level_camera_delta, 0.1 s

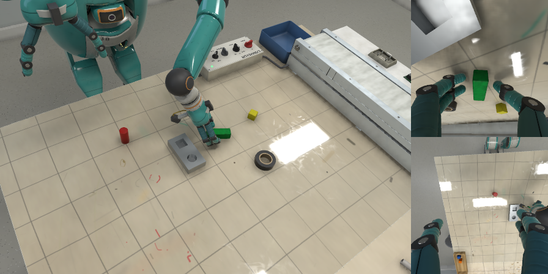R -243 427 514, 0 100 0, 83 0 55, 126, tips 0 -75 146, 12 74 147, -12 74 147. L 97 752 608, 47 88 5, -10 0 100, 48, tips 0 33 145, 12 -32 146, -12 -32 146. Camera 774, 8 79 61, 100 -10 0

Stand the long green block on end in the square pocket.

R500500500 L500500500500500500494t500495500i500505500m500504500
